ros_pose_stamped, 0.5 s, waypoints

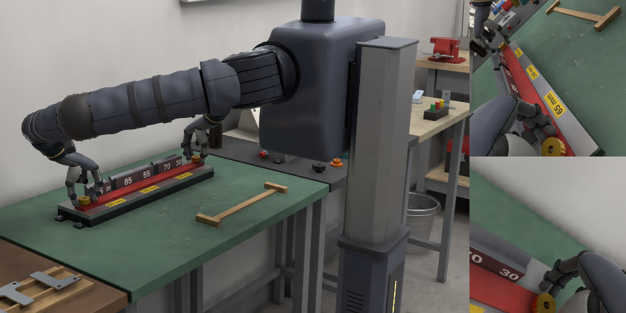R 541 -228 58, -1 0 -100, 98 -21 -1, 35, tips 15 21 124, 24 71 125, 6 72 125, -10 40 62, -22 40 56. L 565 199 59, -1 1 -100, 20 98 1, 34, tips 14 -22 124, 23 -70 125, 6 -71 125, -10 -42 59, -22 -40 54. Base. Camera -629 1330 689, 53 -79 -31, -83 -56 1
right_pose: {position: {x: 0.5409, y: -0.2279, z: 0.0579}, orientation: {x: -0.778, y: -0.629, z: 0.004, w: 0.002}}
right_gripper: {position: 0.0352}
right_thumb: {thumb_x: 0.0147, thumb_y: 0.0214, thumb_z: 0.1244}
right_index: {index_x: 0.0238, index_y: 0.0714, index_z: 0.1253}
right_middle: {middle_x: 0.0063, middle_y: 0.0716, middle_z: 0.1254}
right_ring: {ring_x: -0.0097, ring_y: 0.0403, ring_z: 0.0625}
right_little: {little_x: -0.0216, little_y: 0.0396, little_z: 0.0561}
left_pose: {position: {x: 0.5652, y: 0.1989, z: 0.0587}, orientation: {x: -0.098, y: -0.995, z: -0.006, w: 0.004}}
left_gripper: {position: 0.0342}
left_thumb: {thumb_x: 0.0143, thumb_y: -0.0216, thumb_z: 0.1244}
left_index: {index_x: 0.0232, index_y: -0.0703, index_z: 0.1253}
left_middle: {middle_x: 0.0061, middle_y: -0.0713, middle_z: 0.1253}
left_ring: {ring_x: -0.0099, ring_y: -0.0416, ring_z: 0.0594}
left_little: {little_x: -0.0216, little_y: -0.0395, little_z: 0.0535}
base: {forward: 0.0000, left: 0.0000, turn_left: 0.000}

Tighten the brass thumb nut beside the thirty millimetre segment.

right_pose: {position: {x: 0.5399, y: -0.2272, z: 0.0587}, orientation: {x: -0.489, y: -0.872, z: 0.000, w: 0.002}}
right_gripper: {position: 0.0350}
right_thumb: {thumb_x: 0.0147, thumb_y: 0.0215, thumb_z: 0.1244}
right_index: {index_x: 0.0238, index_y: 0.0715, index_z: 0.1253}
right_middle: {middle_x: 0.0065, middle_y: 0.0712, middle_z: 0.1254}
right_ring: {ring_x: -0.0097, ring_y: 0.0403, ring_z: 0.0663}
right_little: {little_x: -0.0216, little_y: 0.0396, little_z: 0.0581}
left_pose: {position: {x: 0.5654, y: 0.1996, z: 0.0597}, orientation: {x: 0.278, y: -0.960, z: -0.003, w: 0.002}}
left_gripper: {position: 0.0349}
left_thumb: {thumb_x: 0.0146, thumb_y: -0.0219, thumb_z: 0.1245}
left_index: {index_x: 0.0232, index_y: -0.0715, index_z: 0.1253}
left_middle: {middle_x: 0.0061, middle_y: -0.0715, middle_z: 0.1253}
left_ring: {ring_x: -0.0099, ring_y: -0.0404, ring_z: 0.0657}
left_little: {little_x: -0.0210, little_y: -0.0389, little_z: 0.0585}
base: {forward: -0.0003, left: 0.0000, turn_left: 0.000}
